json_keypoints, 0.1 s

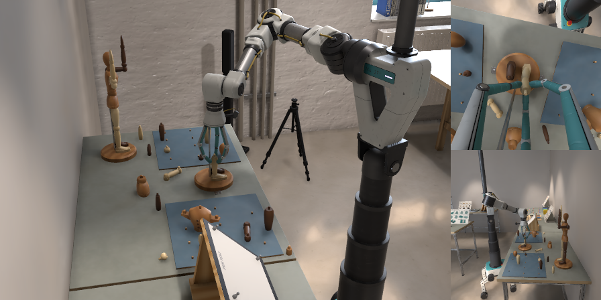R 340 -480 103, 3 2 -100, 64 76 3, 18, tips 0 -16 198, 13 7 199, -14 8 199. Base. Camera 1194 1003 1050, -46 -75 -47, -85 52 0
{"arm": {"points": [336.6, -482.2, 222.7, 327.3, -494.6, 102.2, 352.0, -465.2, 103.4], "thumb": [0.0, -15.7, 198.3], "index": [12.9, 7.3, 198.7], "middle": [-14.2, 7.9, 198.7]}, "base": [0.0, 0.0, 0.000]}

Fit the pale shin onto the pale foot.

{"arm": {"points": [336.4, -482.1, 222.4, 324.9, -496.9, 101.7, 353.8, -462.6, 103.1], "thumb": [0.0, -19.5, 198.7], "index": [15.9, 9.2, 199.2], "middle": [-17.4, 9.8, 199.1]}, "base": [0.1, 0.2, 0.000]}
